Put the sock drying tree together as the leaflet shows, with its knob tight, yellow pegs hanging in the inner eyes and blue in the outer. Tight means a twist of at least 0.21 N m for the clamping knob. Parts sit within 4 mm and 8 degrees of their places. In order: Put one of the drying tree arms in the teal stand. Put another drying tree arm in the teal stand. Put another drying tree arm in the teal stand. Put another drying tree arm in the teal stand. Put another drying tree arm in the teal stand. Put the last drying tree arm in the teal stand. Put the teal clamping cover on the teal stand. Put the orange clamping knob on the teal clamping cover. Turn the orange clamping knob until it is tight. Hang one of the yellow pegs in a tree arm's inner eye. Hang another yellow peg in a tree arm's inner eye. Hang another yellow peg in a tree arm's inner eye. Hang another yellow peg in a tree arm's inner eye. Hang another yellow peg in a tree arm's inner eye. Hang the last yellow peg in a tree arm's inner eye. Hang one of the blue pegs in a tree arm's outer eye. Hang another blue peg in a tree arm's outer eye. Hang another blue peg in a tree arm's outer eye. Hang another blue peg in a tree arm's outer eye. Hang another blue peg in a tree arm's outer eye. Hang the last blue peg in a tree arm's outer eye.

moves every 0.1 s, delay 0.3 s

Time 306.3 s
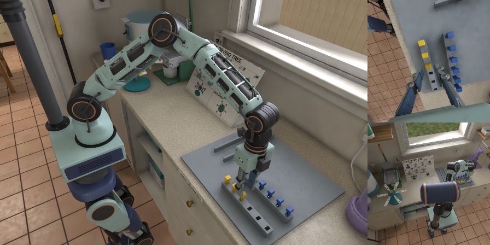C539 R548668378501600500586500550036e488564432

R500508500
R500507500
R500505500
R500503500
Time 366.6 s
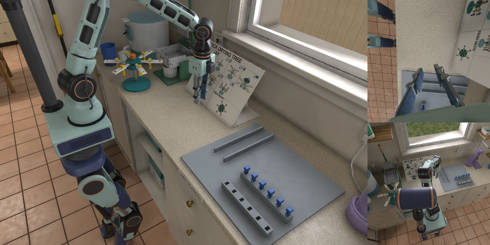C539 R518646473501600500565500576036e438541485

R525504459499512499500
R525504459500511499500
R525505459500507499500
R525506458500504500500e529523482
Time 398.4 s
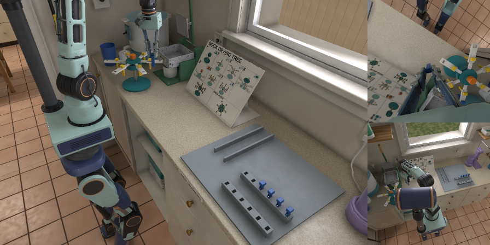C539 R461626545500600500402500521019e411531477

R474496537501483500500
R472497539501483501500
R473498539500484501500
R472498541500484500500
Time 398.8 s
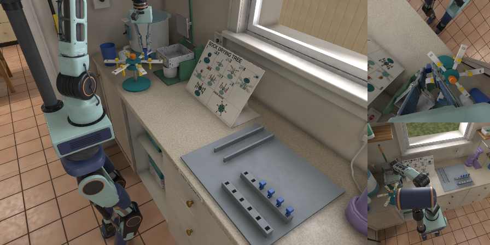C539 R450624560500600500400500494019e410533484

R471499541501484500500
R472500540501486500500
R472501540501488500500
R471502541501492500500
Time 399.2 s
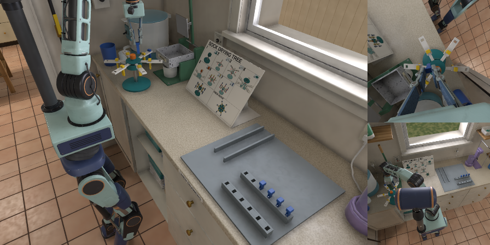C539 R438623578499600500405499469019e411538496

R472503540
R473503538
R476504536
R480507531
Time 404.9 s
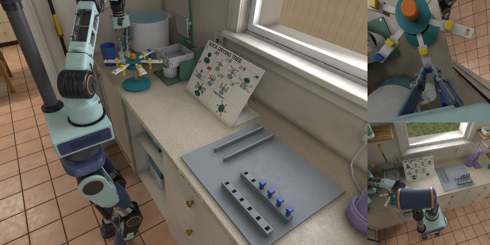C539 R411649617499600501412500453019e405565530

hold
hold
R500500500500500500517
hold
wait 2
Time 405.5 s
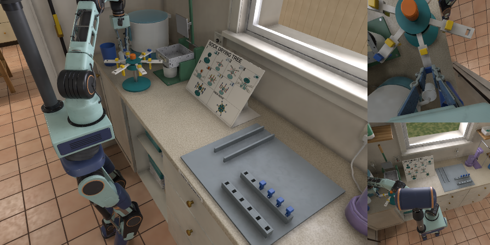C539 R411649617499600501412500453019e405565530

hold
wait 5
R500492500
R500484500
R500475500
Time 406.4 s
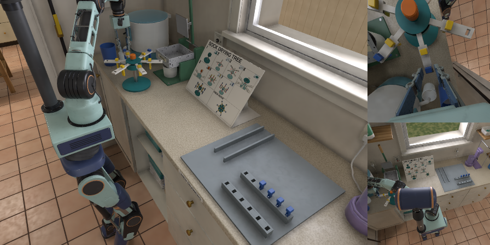C539 R411649617499600501412500453036e405565530

R502470498
R507468490500503500500
R513470480500506500500
R520481469499509500500
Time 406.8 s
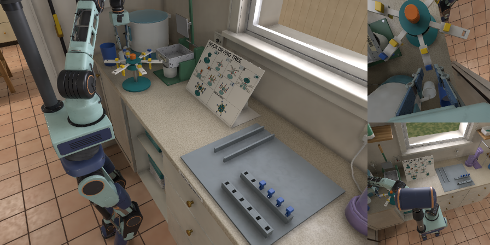C539 R411643617499600501412500453036e405564529

R526493461499513500500
R528500458500516500500
R527501459500516500500
R526500460499517500500
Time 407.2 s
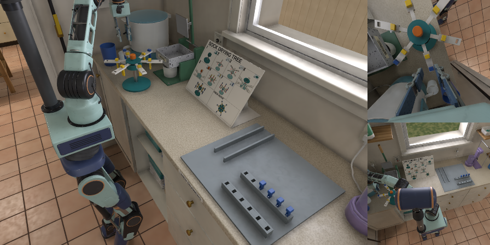C539 R416631609500600501408500460036e407555521

R527500461499518500500
R526500461499518500500
R526501461499517500500
R526501461499517500500
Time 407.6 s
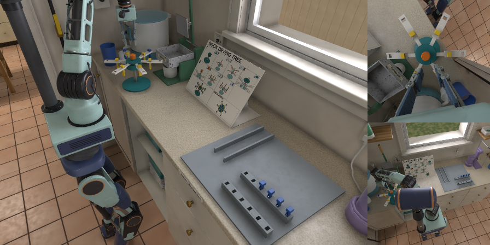C539 R428632591500600501401500484036e409543506

R527500461499517500500
R528500461499517500500
R527501462499515500500
R523502466500512500500
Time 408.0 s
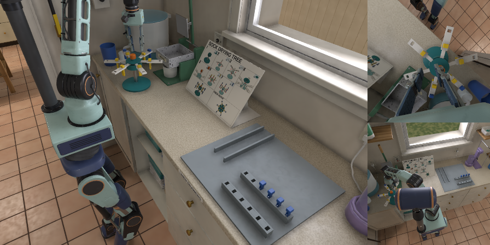C539 R440632573500600501401500511036e410537494

R519501472500509500500
R515501478499507500500
R513501483499505500500
R507500491
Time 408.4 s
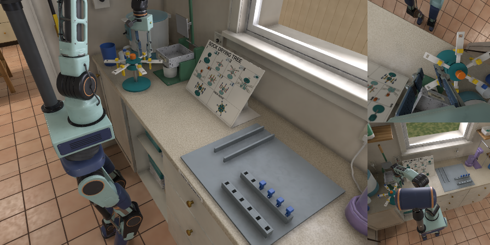C539 R451632557500600502406499533036e410533484

hold
hold
hold
hold
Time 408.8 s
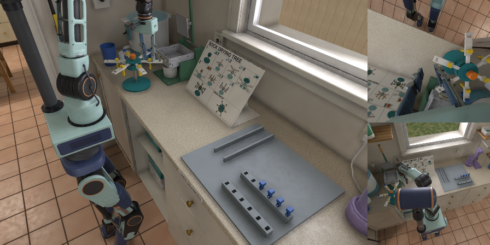C539 R456633549499600501409499540036e411532480

hold
R500500500 B500498500
B500494500
B500487500
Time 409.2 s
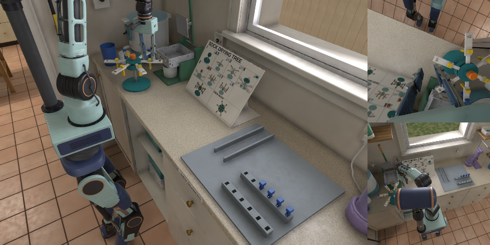C539 R456633549500600501408499540036e411532480

B500481500
B500476500
B500471500
B500468500
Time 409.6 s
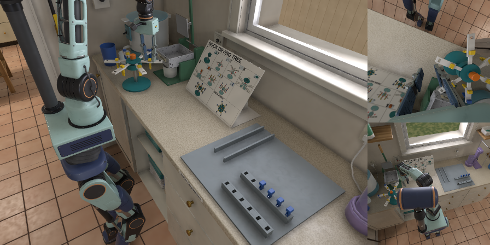C539 R458633546500600501408499540036e412532478

B500466500
B500466501
B501467501
B501469500
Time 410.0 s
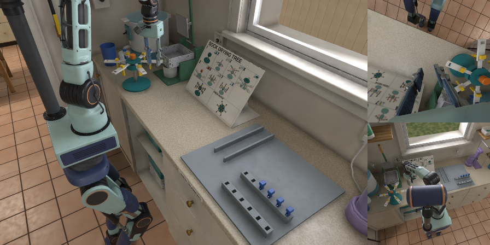C539 R465633535500600501408499540036e418532468

B500472500
B500477500
B500482500
B500488500
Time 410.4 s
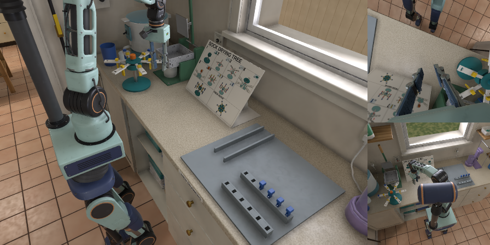C539 R472633523500600501408499540036e425532455

hold
hold
hold
hold
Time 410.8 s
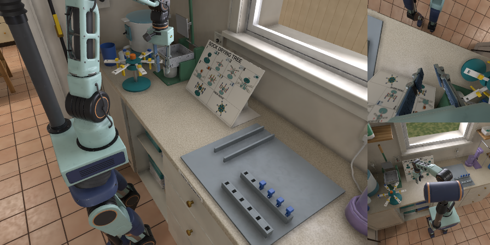C539 R476632516499600501408499540036e430532448

hold
hold
hold
R506501492500503500500
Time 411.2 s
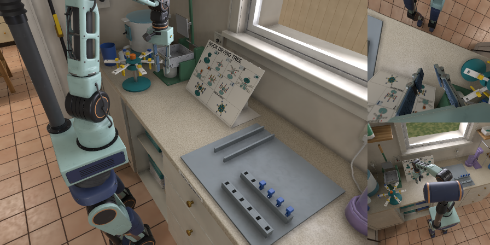C539 R475633517500600501408499540036e430532448

R512503484500506500500
R517504477500509500500
R520504473500511500500
R523505468500514500500
R526505465500516500500
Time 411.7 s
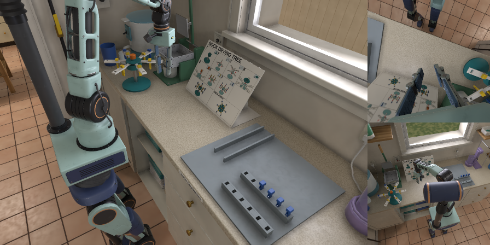C539 R478633513500600501410499544036e430532446

R526506466500517500500
R524506468499517500500
R523505469499517500500
R523504470500518499500
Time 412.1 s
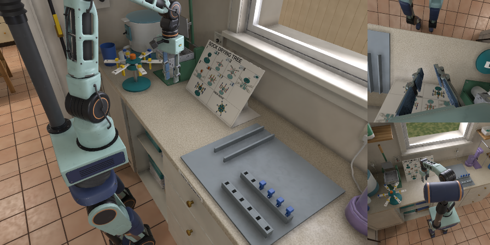C539 R488635500500600501421499561036e431531442

R521504472500518499500
R520505472499517500500
R520505473499517500500
R520504474500517499500
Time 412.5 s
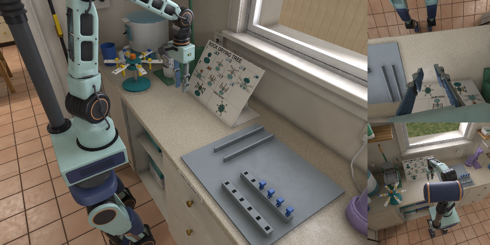C539 R498638486500600501440499580036e432531440

R520504473500517499500
R519505474499517500500
R520505475499518500500
R520505474500518500500
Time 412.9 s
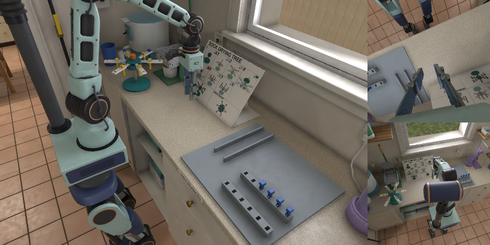C539 R507640473500600501463499593036e435531439

R519504473500517499500
R519504474500517499500
R520505474500518500500
R520505474499517500500
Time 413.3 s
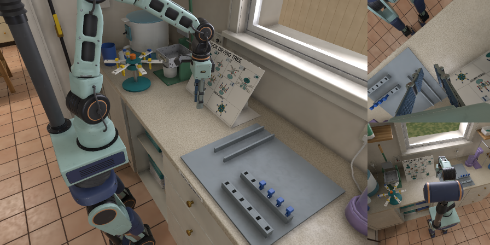C539 R515642462500600501490499599036e439533441

R521504473499517500500e515507509
R520504473500518500500
R520505474500517499500
R520505473500517499500
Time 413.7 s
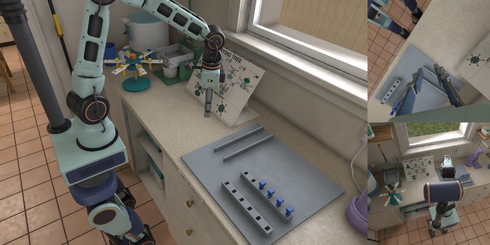C539 R524644450500600501516499599036e445535443

R521505472500517500500
R522504471499517500500
R523505469499518499500
R522505470500518499500
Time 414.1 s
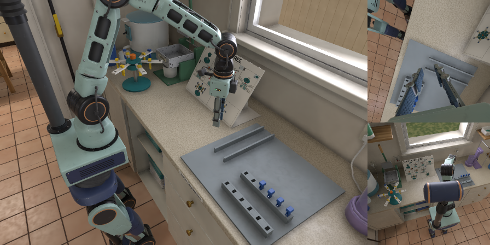C539 R532646438501600501542499591036e453538445

R524505468500517499500
R526506466500517500500
R527507464500517500500
R529507463499516499500
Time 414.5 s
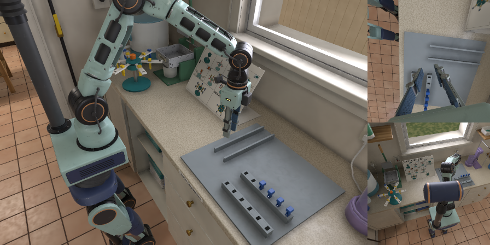C539 R542648424500600500565500576036e464543445

R530507461499513499500
R529509461500510499500
R526514464500505499500
R522520470
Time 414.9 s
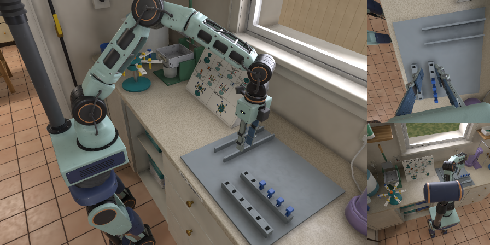C539 R553650409500600500582500558036e478552442

R515525480
R509527490e513516496
R504522496e508511501
R501515499
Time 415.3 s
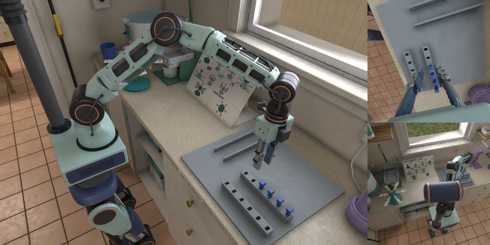C539 R565657393500600500587500550036e490564433

R499509499
R500504500
R500502500
R500501500
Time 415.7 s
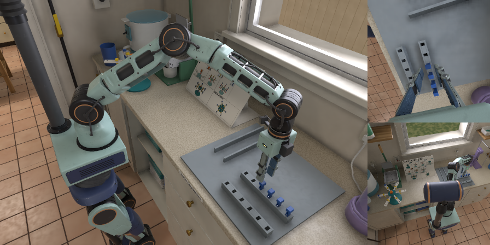C539 R567666390500600500587500550036e495570431

R500501500
hold
hold
hold
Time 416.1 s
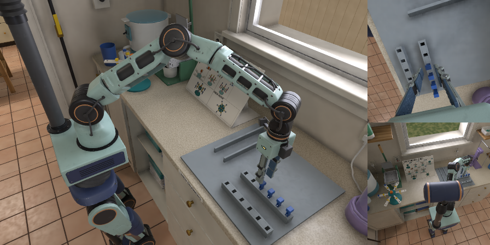C539 R567668389501600500587500550036e495570431

hold
hold
R499500501
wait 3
R500505500
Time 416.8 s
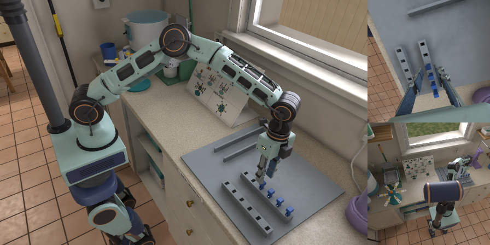C539 R567668390501600500587500550036e495570431

R499509499
R499512499
R499512499
R499510500
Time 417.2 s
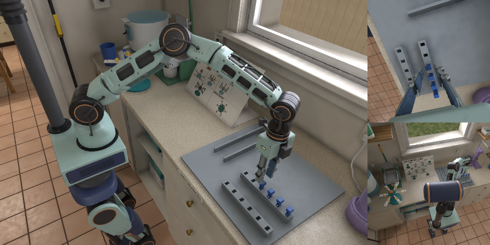C539 R567668390501600500587500550036e495570432

R500507500
R501504500
R501502500
R500501500
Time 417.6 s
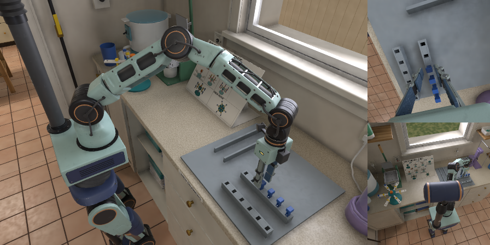C539 R566673389501600500587500550036e496571431

hold
hold
hold
R500500500500500500464
